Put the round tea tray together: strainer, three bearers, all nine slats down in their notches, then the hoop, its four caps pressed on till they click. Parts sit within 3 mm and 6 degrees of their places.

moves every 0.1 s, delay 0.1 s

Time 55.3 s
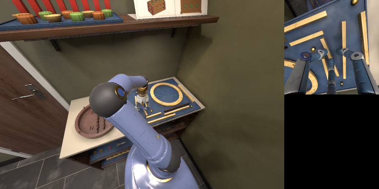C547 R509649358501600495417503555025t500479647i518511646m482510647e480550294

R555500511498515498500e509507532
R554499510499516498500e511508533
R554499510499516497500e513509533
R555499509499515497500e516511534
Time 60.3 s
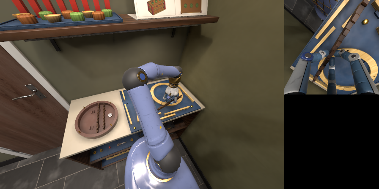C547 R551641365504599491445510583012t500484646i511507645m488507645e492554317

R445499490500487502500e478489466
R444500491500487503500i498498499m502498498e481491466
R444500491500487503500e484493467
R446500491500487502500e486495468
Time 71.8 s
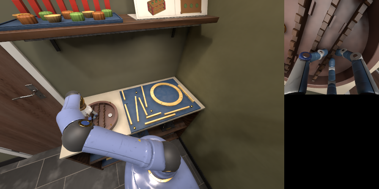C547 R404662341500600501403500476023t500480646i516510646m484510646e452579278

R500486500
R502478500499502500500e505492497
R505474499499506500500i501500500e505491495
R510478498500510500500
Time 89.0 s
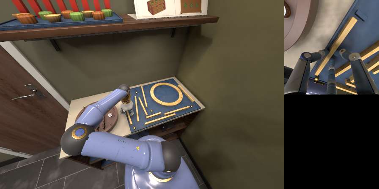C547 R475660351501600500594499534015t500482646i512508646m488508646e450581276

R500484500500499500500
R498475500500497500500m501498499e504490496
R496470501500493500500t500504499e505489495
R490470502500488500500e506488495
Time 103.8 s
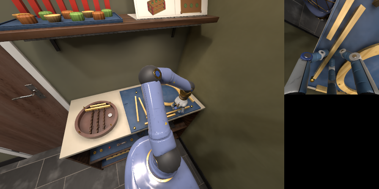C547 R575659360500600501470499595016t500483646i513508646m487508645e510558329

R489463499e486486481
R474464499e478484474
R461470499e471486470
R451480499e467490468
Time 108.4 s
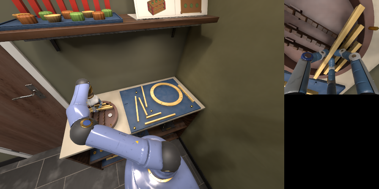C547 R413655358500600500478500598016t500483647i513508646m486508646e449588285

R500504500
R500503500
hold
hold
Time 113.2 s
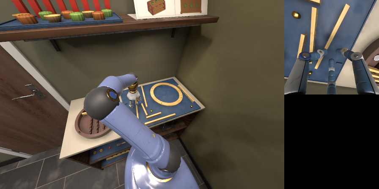C547 R488650365498600500400498491027t500479647i518511647m481511647e474554293

R504515500
hold
R500501500
hold
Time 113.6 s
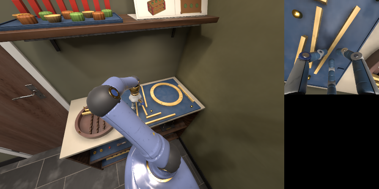C547 R489654365499600500401499489027t500479647i518511647m481511647e473555295

hold
hold
R500506501
R500513502
R500515502
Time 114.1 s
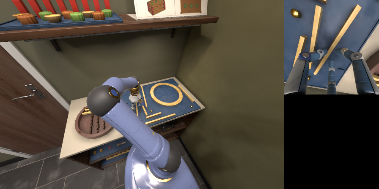C547 R489657366500600500401500489027t500479647i518511647m481511647e473557296

R501512501501500501500
R501507500
R500503500
hold
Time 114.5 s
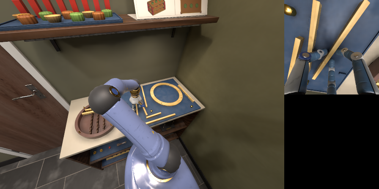C547 R489661366499600501401499489027t500479647i518511647m481511647e473557298

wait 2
Rt500503500i497498500m502498500
Rt500502499i497498499m502499499
Rt500504499i495497498m505497498
Rt500503500i498499500m503498500
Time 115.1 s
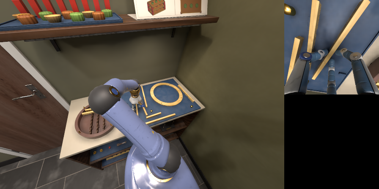C547 R489661366499600501401499489021t500481646i515509646m484509646e473557298

Rt500502499i497498499m503498499
Rt500502499
Rt500503499i496497499m503498499
Ri497498499
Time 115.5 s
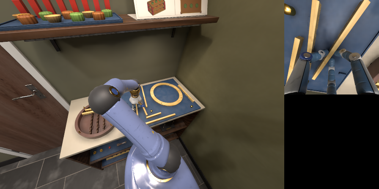C547 R489661366499600501401499489017t500482646i513508646m486508645e473557298

hold
Rt500503499
Ri499498499
R500499500m500498499
R500492500e499500496
R500484500
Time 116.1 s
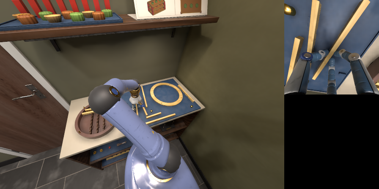C547 R489659366499600501401499489015t500483646i512508646m487508645e472557297

R498474499500503500500
R495468499500507500500
R487469497499512500500e497496483
R478473495499517500500
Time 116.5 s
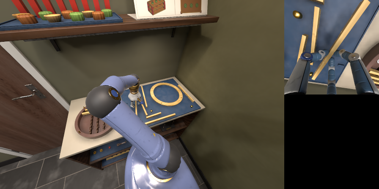C547 R487647365499600501400499498015t500483646i512508645m487508645e473554291

R470480494499519499500t500504499i500497500m500498500
R467485494500519499500
R465490494500518500500
R465493493500518501500t500503499i498498499m502499500e485512487
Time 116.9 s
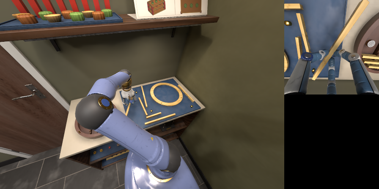C547 R474641363500600501403500525015t500483647i512507646m487508645e469556284

R465495492499519501500i498499499
R464497492500519500500t500502499i499499499m501499500
R465498493500519500500i500499499m499499499
R465499493500519501500t500501499i501499500m499499500e487514492
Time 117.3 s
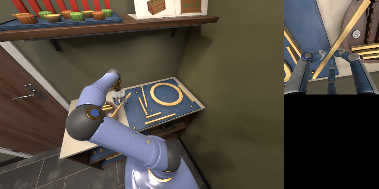C547 R459639360500600501414500551015t500483647i511508646m487508646e463562280

R464499492500519501500i502499500m498500500e487515492
R464500492500518501500t500502499i499498500m501499500e488515493
R464500493500518501500t500503499i498498499m502499499e489515495
R465501493500519500500m502498499
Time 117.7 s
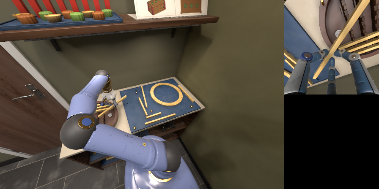C547 R444639357500600501430499572015t500482646i512508646m487508646e457569277

R465501492500519500500t500504499i498498499m502498499
R464501492500519501500
R464501493500518501500
R465502493500518501500e491516501
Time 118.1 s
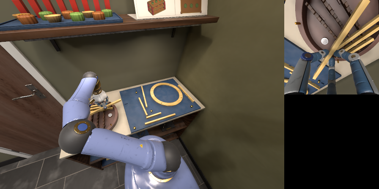C547 R429640354501600501452500588014t500483647i511508646m488508645e454574276

R466503493500519501500t500502499i499499500m500499500e491517502
R468506493500518501500i500499500m499499500e492517504
R476512496500513501500t500501499
R485516499500507501500i501499500m499500501
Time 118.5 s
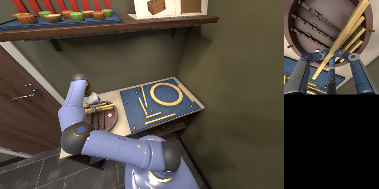C547 R416642351501600501475499597015t500483647i511508646m487508646e450581277

R494511500m499500500
R499505499t500503499i499498499m501499499
R500500499m502498499
Ri498498499m502498499
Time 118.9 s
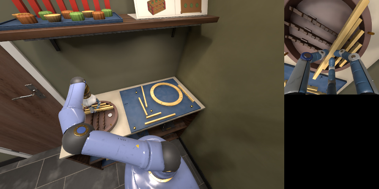C547 R415645351501600501477499597015t500483646i512508646m487508645e450583277

Rt500503499
hold
hold
R500508501500501500500
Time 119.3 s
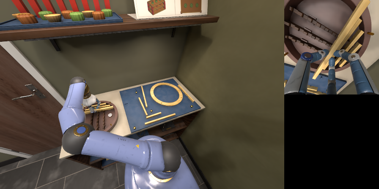C547 R415645351501600501477499597014t500483646i511508646m487508645e450583277

R500515501
R500519501500501500500i499499499
R501518501
R501515500i500499500m500499500
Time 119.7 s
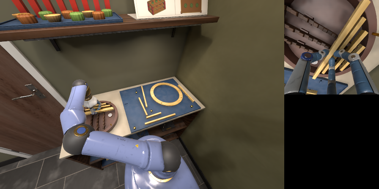C547 R415652351501600501478499598014t500483646i511508646m487508645e449586278

R500512500i500498500
R500507500m501498499
R500504500i499498499
R500502500t500502499m501499499
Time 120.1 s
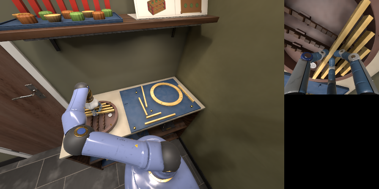C547 R415656351501600501478499598014t500483646i511508646m488508645e448587278

Ri500498499m500499500
Ri499498499
Rt500503499m501498499
Rm502498499
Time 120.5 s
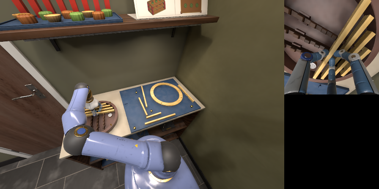C547 R415656351501600501478499598015t500483646i511508645m487508645e448587278

hold
hold
Rt500501500i499499500m500499500
Rt500499500i499500500m499500500
Ri501500500
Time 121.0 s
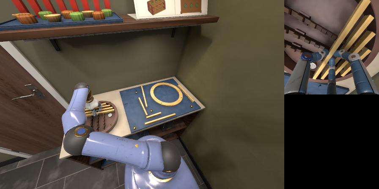C547 R415656351501600501478499598014t500483646i511508646m488508645e448587278

Rt500498500i502501500m498501500
Rt500497500i503501500m498501500
Rt500497500i503501500m497501500
Rt500497500i503501500m498501500
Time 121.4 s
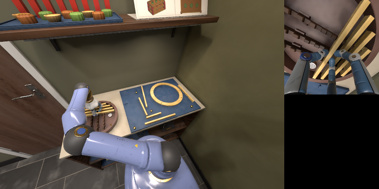C547 R415656351501600501478499598018t500481646i513509646m486509645e448587278

Rt500497501
R500498500e499502499
R500494500e499501499
R500492500i502501500
